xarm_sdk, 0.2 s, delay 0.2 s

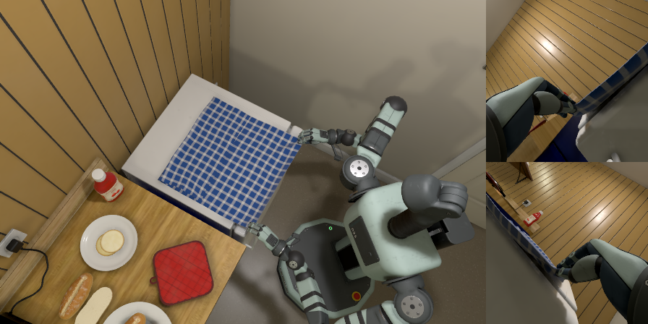R 130 -478 39, 77 -24 -59, 57 -18 80, 0, tips 11 31 105, 17 38 104, 2 38 105, -11 38 102. L 426 -190 43, 51 -68 -54, -33 42 -84, 0, tips 10 -36 105, 15 -44 106, 4 -40 107, -10 -38 102. Camera 609 90 1417, -15 -36 -92, -96 28 5
right.set_servo_cartesian([129.6, -477.7, 39.3, 126.4, -0.1, 72.8])
right.set_gripper_position(0)
right.move_thumb(11.5, 31.0, 105.2)
right.move_index(17.1, 38.5, 104.2)
right.move_middle(2.3, 37.7, 105.2)
right.move_ring(-10.6, 38.3, 102.1)
left.set_servo_cartesian([425.5, -189.7, 43.3, -122.5, -0.4, -142.9])
left.set_gripper_position(0)
left.move_thumb(10.3, -35.5, 105.4)
left.move_index(14.8, -43.5, 105.7)
left.move_middle(3.7, -40.4, 106.5)
left.move_ring(-10.4, -38.2, 102.5)

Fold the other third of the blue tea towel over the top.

right.set_servo_cartesian([110.6, -464.1, 60.7, 133.0, -0.1, 73.3])
right.set_gripper_position(6)
right.move_thumb(15.0, 53.8, 96.0)
right.move_index(16.0, 28.2, 99.4)
right.move_middle(3.8, 32.3, 102.3)
right.move_ring(-10.6, 38.2, 102.1)
left.set_servo_cartesian([400.1, -172.9, 68.1, -124.8, -1.6, -143.4])
left.move_thumb(15.1, -59.3, 96.1)
left.move_index(16.5, -29.7, 100.0)
left.move_middle(4.2, -32.1, 101.7)
left.move_ring(-10.4, -38.1, 102.5)
